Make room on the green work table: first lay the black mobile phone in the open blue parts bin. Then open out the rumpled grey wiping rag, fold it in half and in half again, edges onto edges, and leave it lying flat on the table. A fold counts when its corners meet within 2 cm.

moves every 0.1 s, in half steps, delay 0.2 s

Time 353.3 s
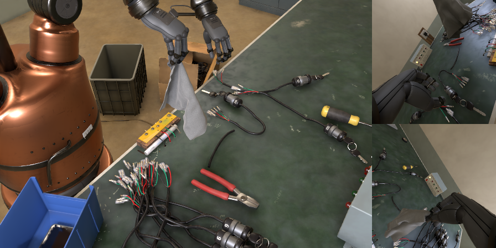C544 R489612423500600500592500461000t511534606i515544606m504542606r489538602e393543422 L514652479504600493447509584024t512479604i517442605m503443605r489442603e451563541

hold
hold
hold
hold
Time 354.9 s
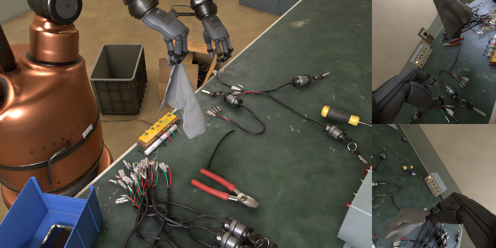C544 R489612423500600500592500461000t511534606i515544606m504542606r489538602e393543422 L514652479504600493447509584024t512479604i517442605m503443605r489442603e451563541

hold
hold
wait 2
L497496495495496505500t500501500i500499500m500499500r500499500
L494494490489494512500
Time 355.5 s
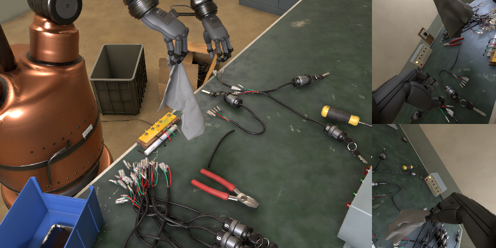C544 R489612423500600500592500461000t511534606i515544606m504542606r489538602e393543422 L514652479504600493447509584024t512479604i517442605m503443605r489442603e451563541

L491492486484492517500
L488492483479490520500
L486492480477488521500
L486492480476488523500
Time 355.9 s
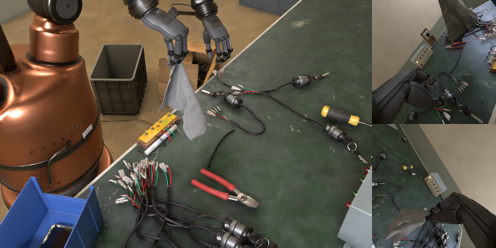C544 R489612423500600500592500461000t511534606i515544606m504542606r489538602e393543422 L513651476496599484442511580026t512480604i517441605m503442605r489441603e451566544

L486492480478488524500
L487492478478488524500
L487492478478488524500
L486494480476488523500
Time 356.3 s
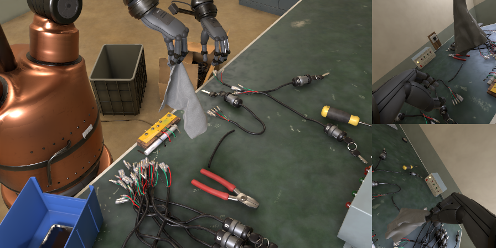C544 R489612423500600500592500461000t511534606i515544606m504542606r489538602e393543422 L509649471482592466433513573026t512480604i517441605m503442605r489441603e452571547

L484494480477488521500
L483494477479488522500e503524513
L482494473478488524500e503524513
L478494470476490523500e502532519
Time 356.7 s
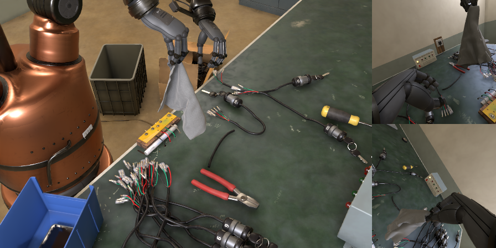C544 R489612423500600500592500461000t511534606i515544606m504542606r489538602e393543422 L506647466471581449424513564026t512480604i517441605m503442605r489441603e452576551

L475496467477488521500
L471496465478488524500
L472496463478488524500
L472498463477488521500
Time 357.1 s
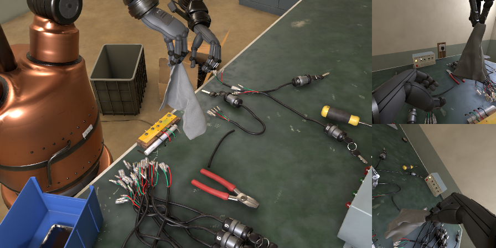C544 R489612423500600500592500461000t511534606i515544606m504542606r489538602e393543422 L501646459463565434417509555026t512480604i517441605m503442605r489441603e453584555

L472498463477488521500
L473498465481490520500
L478500472484492517500
L482500479487494511500
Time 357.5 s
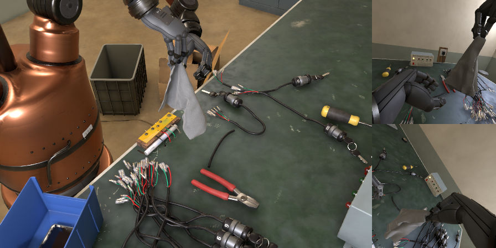C544 R489612423500600500592500461000t511534606i515544606m504542606r489538602e393543422 L495645451460546421412503546026t512480604i517441605m503442605r489441603e454596559

L490498489
hold
hold
hold
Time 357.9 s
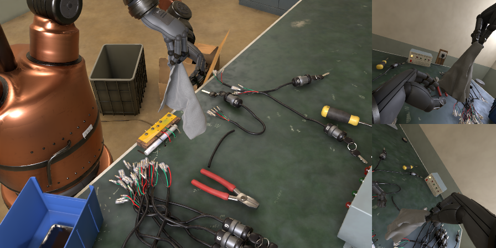C544 R489612423500600500592500461000t511534606i515544606m504542606r489538602e393543422 L492644447460538417410500543026t512480604i517441605m503442605r489441603e454602560

L500500500
L498502491498504501500t501498500i500502500r500505500
L495504476495512503500t501493499i500504499m501502500
L494506466493520504500t501498500i500502500m500501500
R500500500 L493508461492524506500t501492498i500504499m500503499
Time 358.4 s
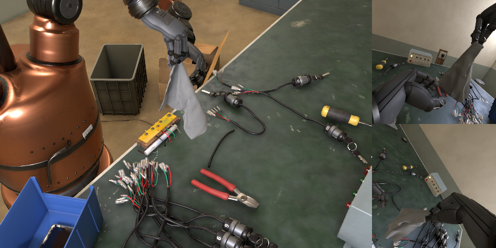C544 R488612423500600500592500461000t511534606i515544606m504542606r489538602e393543422 L491645445456536418412500547023t513478604i517443605m503442605r489444603e456602558

L489508460493520504500t500501500i501500500m500501500
L484510463t500494498i500503499m500502499
L481510469t499502500i500499500m500499500
L483508476t500495499i500503500m500501500
